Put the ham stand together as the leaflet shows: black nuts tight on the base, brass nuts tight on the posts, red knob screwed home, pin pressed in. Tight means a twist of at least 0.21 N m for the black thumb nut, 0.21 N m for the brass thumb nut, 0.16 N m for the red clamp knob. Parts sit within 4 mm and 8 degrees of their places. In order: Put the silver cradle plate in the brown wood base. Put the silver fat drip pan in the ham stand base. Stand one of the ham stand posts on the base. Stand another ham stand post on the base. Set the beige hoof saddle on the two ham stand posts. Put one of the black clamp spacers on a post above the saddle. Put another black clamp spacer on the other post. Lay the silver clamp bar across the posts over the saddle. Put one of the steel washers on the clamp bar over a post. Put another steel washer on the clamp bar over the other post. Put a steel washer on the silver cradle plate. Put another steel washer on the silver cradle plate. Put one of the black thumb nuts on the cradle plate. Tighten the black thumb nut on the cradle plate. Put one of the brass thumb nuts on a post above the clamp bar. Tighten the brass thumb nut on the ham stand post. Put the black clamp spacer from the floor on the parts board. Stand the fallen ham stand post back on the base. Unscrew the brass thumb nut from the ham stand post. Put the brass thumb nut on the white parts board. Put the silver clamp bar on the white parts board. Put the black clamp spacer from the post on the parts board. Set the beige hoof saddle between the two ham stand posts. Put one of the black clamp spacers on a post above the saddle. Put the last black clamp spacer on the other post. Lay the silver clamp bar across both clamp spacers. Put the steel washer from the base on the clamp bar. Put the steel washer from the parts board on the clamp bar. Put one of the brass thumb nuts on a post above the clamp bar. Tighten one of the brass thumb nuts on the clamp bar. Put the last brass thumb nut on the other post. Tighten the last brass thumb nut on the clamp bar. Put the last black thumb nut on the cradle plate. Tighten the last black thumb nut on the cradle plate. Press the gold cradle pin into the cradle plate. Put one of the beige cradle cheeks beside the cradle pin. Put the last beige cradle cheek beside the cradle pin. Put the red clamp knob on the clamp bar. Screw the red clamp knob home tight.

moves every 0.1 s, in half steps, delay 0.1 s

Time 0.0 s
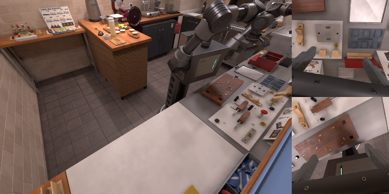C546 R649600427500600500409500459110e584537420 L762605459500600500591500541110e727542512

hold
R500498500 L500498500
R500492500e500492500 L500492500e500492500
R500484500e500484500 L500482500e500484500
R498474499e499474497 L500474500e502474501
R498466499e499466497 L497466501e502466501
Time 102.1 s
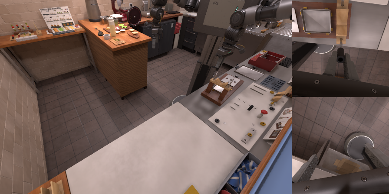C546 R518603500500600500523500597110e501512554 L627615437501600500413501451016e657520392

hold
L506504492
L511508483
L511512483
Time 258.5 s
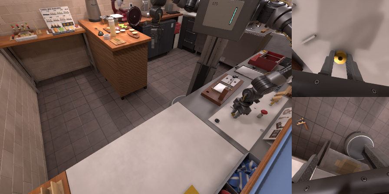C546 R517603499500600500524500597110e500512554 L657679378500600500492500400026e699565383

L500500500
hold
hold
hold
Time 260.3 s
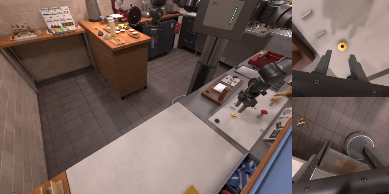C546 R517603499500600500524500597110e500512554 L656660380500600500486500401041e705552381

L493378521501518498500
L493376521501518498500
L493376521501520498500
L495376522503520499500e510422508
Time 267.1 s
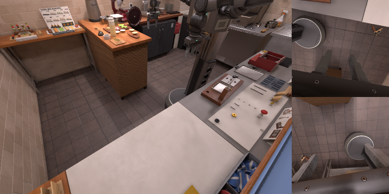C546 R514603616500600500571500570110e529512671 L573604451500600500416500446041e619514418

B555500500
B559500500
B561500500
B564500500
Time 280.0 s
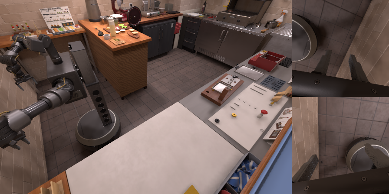C546 R207704482500600500556500583110e210613539 L297705333500600500428500430041e349615308

R500532500e500532500 L500532500e500534500
R500540500e500540500 L500540500e500540500
R500548500e500546500 L500546500e500546500
R500554500e500552500 L500554500e500552500
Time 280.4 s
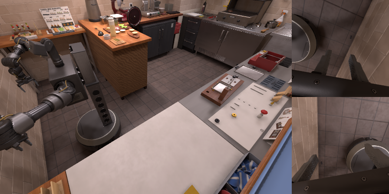C546 R207710482500600500556500583110e210619539 L297711332500600500428500430041e349621308

R500558500e498556499 L500558500e499556497
R500558500e498556499 L502558501e499556497
R500554500e498552499 L500554500e498552499
R500548500e500548500 L500548500e500548500
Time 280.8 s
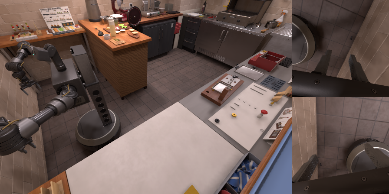C546 R207721482500600500556500583110e210630539 L297722332500600500428500430041e348632308

R502548501e500548500 L500550500e500550500
R500550500e500550500 L500550500e500550500
R500548500e500550500 L500550500e500550500
R500548500e500550500 L500548500e500548500
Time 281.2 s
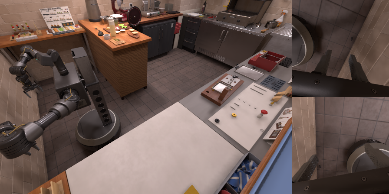C546 R207731482500600500556500583110e210639539 L297732333500600500428500430041e348641308

R502550501e500550500 L500550500e500550500
R500552500e500550500 L500550500e500550500
R500548500e500548500 L500546500e500548500
R500544500e500546500 L500544500e500546500
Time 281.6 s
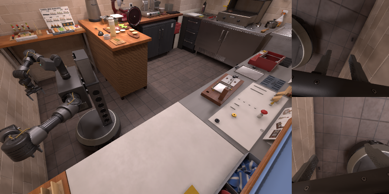C546 R207741482500600500556500583110e210649539 L297742332500600500428500430041e348651308

R500542500e501544503 L502544501e500544500
R500546500e500546500 L502548501e500548500
R500548500e500548500 L500548500e500548500
R500550500e500550500 L500550500e500550500
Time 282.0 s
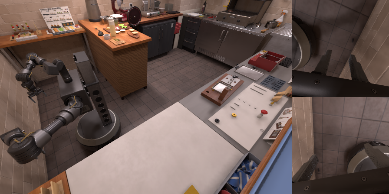C546 R207750482500600500556500583110e210658539 L297750333500600500428500430041e348660308

R500548500e500548500 L500548500e500548500
R499546502e500546500 L500544500e500546500
R500544500e500544500 L500544500e500544500
R500544500e500544500 L500544500e500544500
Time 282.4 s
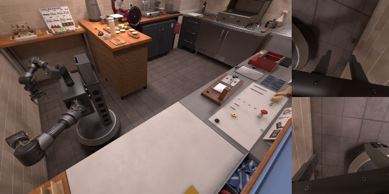C546 R207759482500600500556500583110e210667539 L297760333500600500428500430041e348669308

R500546500e500546500 L500546500e500546500
R500544500e500546500 L500544500e500546500
R502548501e500548500 L500548500e500548500
R502548501e500548500 L500548500e500548500
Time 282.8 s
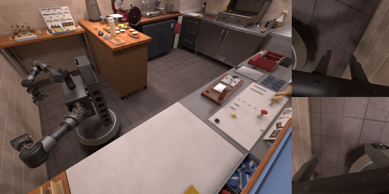C546 R207768482500600500556500583110e210676539 L297769332500600500428500430041e348678308

R500548500e500548500 L500548500e500548500
R500546500e500548500 L500546500e500546500
R500546500e500546500 L500546500e500546500
R500546500e500546500 L500546500e500546500
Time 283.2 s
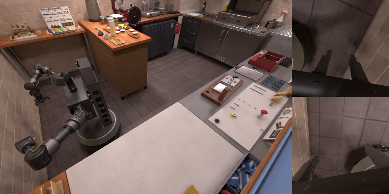C546 R207777482500600500556500583110e210686539 L297778332500600500428500430041e348687308

R500544500e500544500 L500544500e500544500
R500544500e500544500 L500544500e500544500
R500544500e500544500 L500544500e500544500
R500544500e500544500 L500544500e500546500
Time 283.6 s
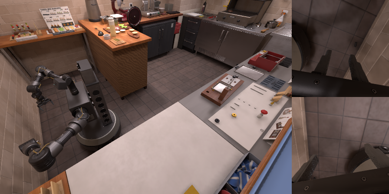C546 R207786482500600500556500583110e210694539 L297787332500600500428500430041e348696308

R500542500e500544500 L500544500e500544500
R500542500e500544500 L500542500e500544500
R500544500e500544500 L502544501e500544500
R500542500e502542501 L500540500e502542501
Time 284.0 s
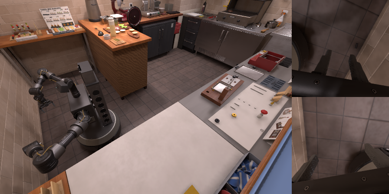C546 R207794482500600500556500583110e210703539 L297795332500600500428500430041e348705308

R500534500e504540502 L500534500e504538502
R500526500e503532503 L500526500e504532502
R500520500e502522501 L500520500e502524501
R500512500e500512500 L500512500
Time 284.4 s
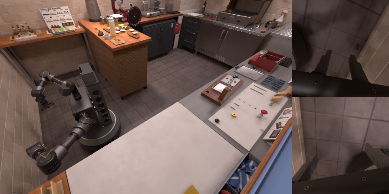C546 R207802482500600500556500583110e210711539 L297802332500600500428500430041e349712308

hold
hold
R500502500
R500508500 L500508500
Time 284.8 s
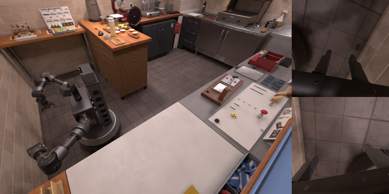C546 R207803482500600500556500583110e210712539 L297804332500600500428500430041e349714308

R500520500e500518500 L500520500e500518500
R500536500e500536500 L500536500e500536500
R500550500e500550500 L500550500e500550500
R500558500e498556499 L500558500e498556499
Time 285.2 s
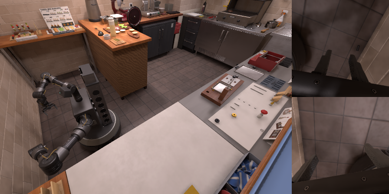C546 R207808482500600500556500583110e210715539 L297808332500600500428500430041e349717308

R500560500e498556499 L500560500e498556499
R500554500e498554499 L500556500e500554500
R500548500e500550500 L500548500e500550500
R500544500e502546501 L500544500e502546501
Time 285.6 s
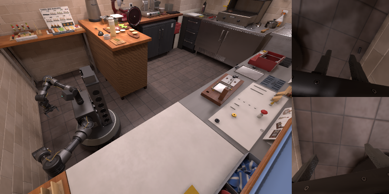C546 R207819482500600500556500583110e210726539 L297820332500600500428500430041e348728308

R500534500e503538503 L500534500e504538502
R500516500
hold
hold
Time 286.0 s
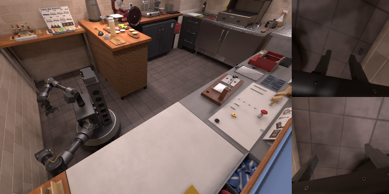C546 R207824482500600500556500583110e210734539 L297825332500600500428500430041e349735308

hold
hold
hold
L492516499504500506485
L479532498508498512500
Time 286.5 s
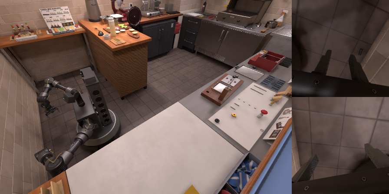C546 R207824482500600500556500583110e210733539 L297825332500600500428500430041e349735308

L461558495516496519500
L447572491520496525500
L439586490524496531500
L435590489526494537500
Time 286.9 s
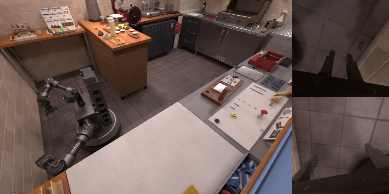C546 R207824482500600500556500583110e210733539 L289837331487599510430498429026e351744306

L434592488525494539500
L434590486523494538500e518578492
L433590485523494538500e501576498
L435590484522494535500e490578503
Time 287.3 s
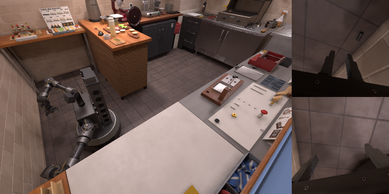C546 R207824482500600500556500583110e210733539 L276854329464590525434494425026e356760304

L442586483518494529500e484580507
L449580483514496523500e472576510
L454570481508498516500
L459570479504498510500
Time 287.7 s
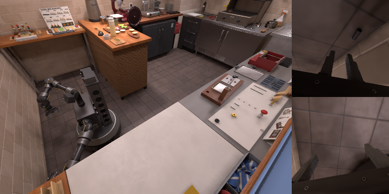C546 R207824482500600500556500583110e210733539 L266869326449580533437492423026e352775305

L462570478502498505500
L464568477
L469556481
L476542484
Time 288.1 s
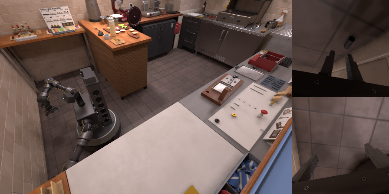C546 R207824482500600500556500583110e210733539 L258884321445576535438491422026e343786308

L487524490
hold
hold
hold
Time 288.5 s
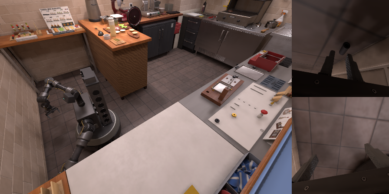C546 R207824482500600500556500583110e210733539 L256888320445576534438491422026e339791311

hold
L490504498
L482508497
L481514499
L488516497
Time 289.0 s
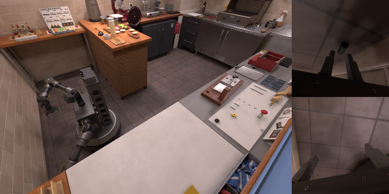C546 R207824482500600500556500583110e210733539 L254889319445576534438491422026e337791312

L494518498
L496516498
L500510500
L500504500
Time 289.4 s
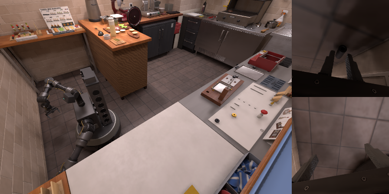C546 R207824482500600500556500583110e210733539 L252892319445576534438491422026e335794313

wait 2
L500502500
L500506500
L500508500
L500508500
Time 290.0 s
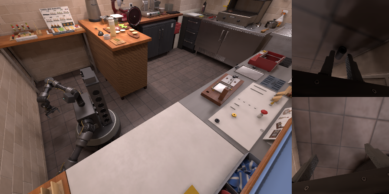C546 R207824482500600500556500583110e210733539 L252893319445576534438490422026e334795314

L500506500
L500506500
L501506498
L501506498
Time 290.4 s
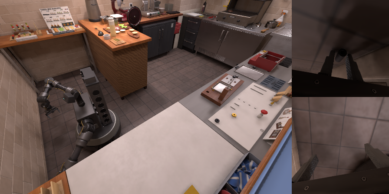C546 R207824482500600500556500583110e210733539 L252894319445576534438491422026e334796314

L500500500
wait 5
L500500500500500500473
hold
hold
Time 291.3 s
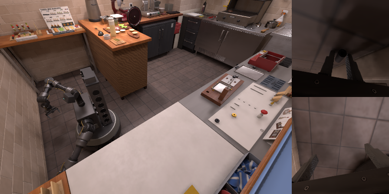C546 R207824482500600500556500583110e210733539 L252895319445576534438491422026e334796314

hold
L500500500
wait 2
R502500496500506500460 L506484502
R506502492500514500460 L510468506
R511504485500524500460 L517450511498500499500
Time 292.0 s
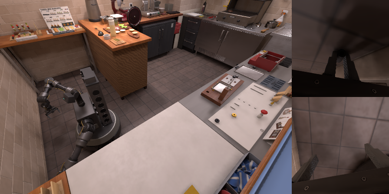C546 R207824482500600500557500582110e210733539 L253894319445576534438491422016e334796314

R513504479500530500460 L525444517497502497500
R514504477500536500467 L539432527494502493500
R514506476500540500500 L553424535492502488500
R515508474500540500500 L562414545490506483500
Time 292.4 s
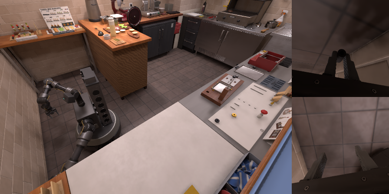C546 R209825479500600500572500570060e209734535 L257883322447578533438490422016e342786309

R515506474500540500500 L563412547489514480500e532418481
R515506474500540500500 L556416549487524479500e513420488
R517506475500542500500 L548422546487530479500e492422494
R517506475498540499500 L540432540484534481500e479434498
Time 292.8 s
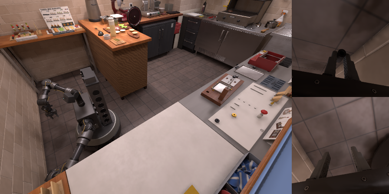C546 R212827474500600500588500548050e207734529 L269867331458586529431491428016e349771305

R515504474497540501500 L535438536484536481500e471438503
R515506474500540500500 L529444534483538482500
R515508474500540500500 L526446532483538484500
R514506476500540500500 L526446532482538486500
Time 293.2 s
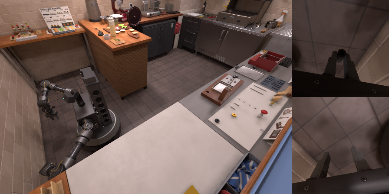C546 R215828469500600500598500522050e206734524 L276854338476593527416494447016e346759305

R514506476500540500500e498496469 L524446531482536486500
R515506474500542500500 L524446531481536488500
R515506474500540500500 L525446530480536490500
R514506476500538500500 L525446530480536492500e462438523
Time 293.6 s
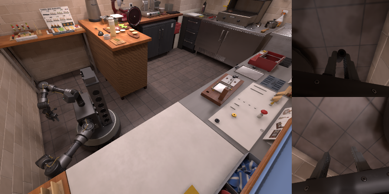C546 R218829464500600500600500494050e205734517 L281844345490597520405496470016e338749307

R514504477500534500500 L523444529480536492500
R511504485500526500500 L519448527481534494500
R507502488500518500500 L517452527483532495500
L516464519486524497500
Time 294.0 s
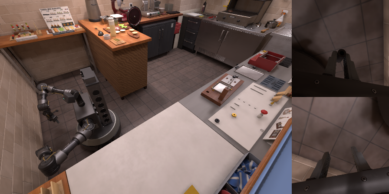C546 R221830459500600500596500472050e205735512 L286833350498600508400498493016e332738312

L510474513490516498500
L507488505494508498500
L501496503498504499500
hold
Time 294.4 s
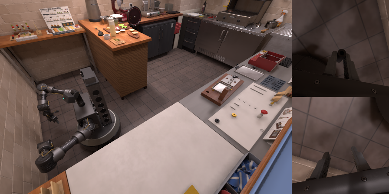C546 R221830459500600500595500468050e205735511 L288828353500600500400500506016e328732315

hold
hold
B500500501
B500500505
B499500511
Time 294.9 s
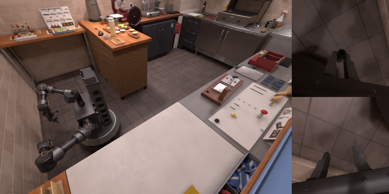C546 R221830459500600500595500468050e205735511 L288828353500600500400500507016e328732315

B498500517
B498500523
R501500498 B498500528
L503500499 B497500534
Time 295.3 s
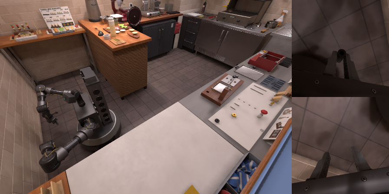C546 R222830452500600500596500473050e203735505 L294828350500600500400500501016e335732315

B496500539
B496500545
B496500549
B496500554
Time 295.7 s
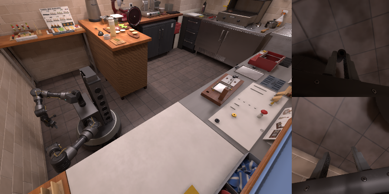C546 R225830439500600500599500485050e201735490 L310828346500600500401500490016e353732316

B495500559
B494500563
B494500567
R501498498 B494500571
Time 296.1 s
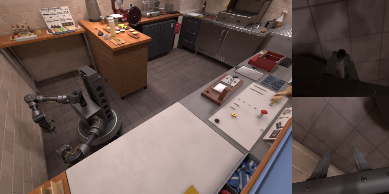C546 R233830420500600500600500502050e200735467 L332828343500600500404500472016e379732320

R501500498 B494500575
L502498501 B493500578
B493499580
B493499582
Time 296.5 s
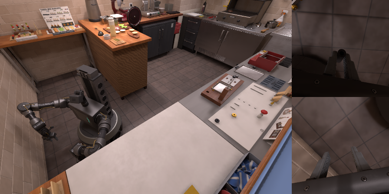C546 R247830398500600501597500524050e204735437 L361828345500600500412500452016e411732333

B492499586
B492499587
L500500500 B492499588
B492499590
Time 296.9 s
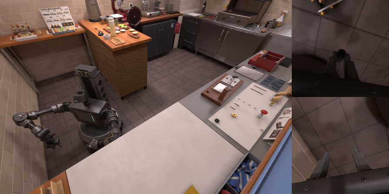C546 R269830378500600500588500547050e217735406 L392828355500600500427500432016e443732355

B492499590
R500498500498500499500 B492499590
B493499590
B493499590
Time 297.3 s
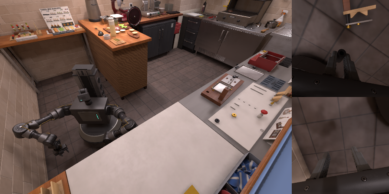C546 R296830364500600500573500568050e239735378 L420828373500600500447500415016e470732386

B492499589
R500500500 B492499588
B493499584
B493499583
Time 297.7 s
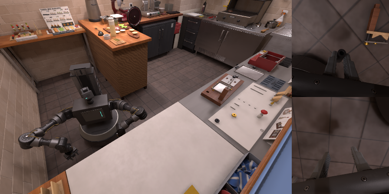C546 R325830357500600500553500585050e266735355 L443828397500600500470500405016e488732423

B493499582
B493499579
B494499574
B494499572
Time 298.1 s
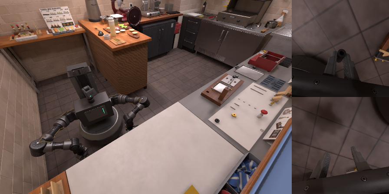C546 R353830357500600500532500595050e296735342 L458828424500600500493500400016e496732460

B494499569
B494499564
B495499560
B496499555
